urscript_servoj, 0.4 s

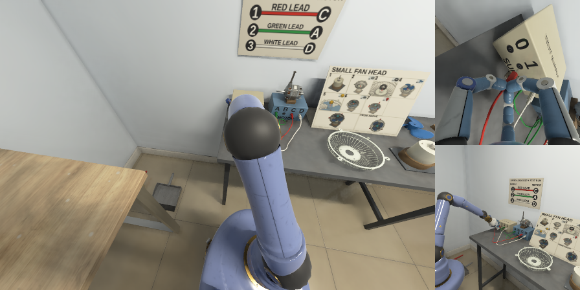R joints -51 30 -44 104 40 8 43, 676 136 847, 75 0 -67, 33 -87 37, 2, tips 0 -10 132, 5 3 129, -8 7 132. Torso joints 330. Base. Camera 16 164 1350, 64 11 -76, 17 -99 0
servoj([-0.8940, 0.5312, -0.7646, 1.8072, 0.7030, 0.1425, 0.7545])
rq_move(252)
set_thumb([0.000, -0.010, 0.132])
set_index([0.005, 0.003, 0.129])
set_middle([-0.008, 0.007, 0.132])
set_torso([0.330])
set_base([0.000, 0.000, 0.0000])

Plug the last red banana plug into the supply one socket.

servoj([-0.8749, 0.5380, -0.7417, 1.8025, 0.7077, 0.1279, 0.7457])
rq_move(255)
set_thumb([0.000, -0.007, 0.131])
set_index([0.004, 0.002, 0.130])
set_middle([-0.004, 0.002, 0.129])
set_base([0.000, 0.000, 0.0001])
